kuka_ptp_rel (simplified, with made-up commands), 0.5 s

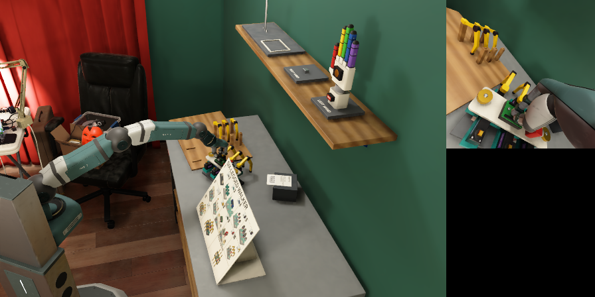R joints 40 64 44 35 0, 665 -495 125, 1 -1 -100, 76 -65 1, 0, tips 13 41 122, 22 46 124, 7 44 64. Torso joints 602. Base. Camera -756 -1006 1258, 77 27 -58, 33 -94 0

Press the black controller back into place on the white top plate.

PTP_REL {A1 -0.05, A2 -0.87, A3 0.69, A4 0.10, A5 0.04}
SET_thumb({thumb_x -0.7, thumb_y -2.4, thumb_z -1.2})
SET_index({index_x 0.3, index_y 1.0, index_z 0.5})
SET_middle({middle_x 0.0, middle_y 1.0, middle_z -0.2})
